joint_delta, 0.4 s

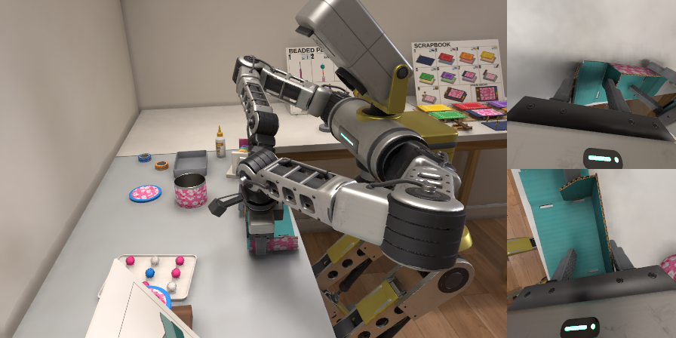R joints 113 31 -107 129 86 -52 16, 342 7 823, 20 41 -89, 98 -12 17, 60. L joints 117 56 -111 122 115 -67 52, 354 144 834, -4 -34 -94, -12 -93 34, 53. Torso joints 229. Base. Camera 462 788 1321, -13 -89 -44, -99 16 -3

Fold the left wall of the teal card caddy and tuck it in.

R493488484504459502529499 L556363507480489414617499 T499
